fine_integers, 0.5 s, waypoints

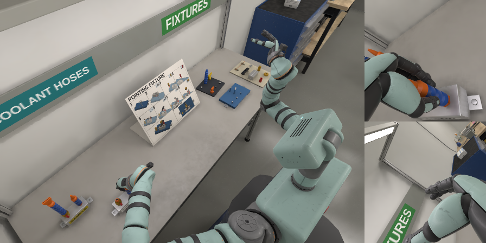R 499 -333 515, 98 8 17, 10 -99 -8, 81, tips 13 -10 103, 18 89 104, 3 90 105. L 515 395 86, 1 -2 -100, -78 -63 1, 13, tips 12 -26 103, 20 -50 105, 4 -53 104. Base. Camera 101 462 982, 46 -42 -78, -67 -74 0
49947,-33295,51546,-19429,-30,-23023,8060,1260,-1035,10330,1784,8899,10428,338,8963,10528,51473,39507,8620,28219,-13510,237,1262,1244,-2634,10327,1969,-5036,10507,383,-5276,10421,0,0,0

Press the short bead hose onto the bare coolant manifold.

50237,-32985,51582,-19458,-50,-23020,8060,1258,-1031,10331,1784,8896,10429,337,8961,10529,51458,39669,9015,28123,-13458,101,32,1642,-5201,9268,1733,-3695,9988,421,-4006,9925,-13,14,2
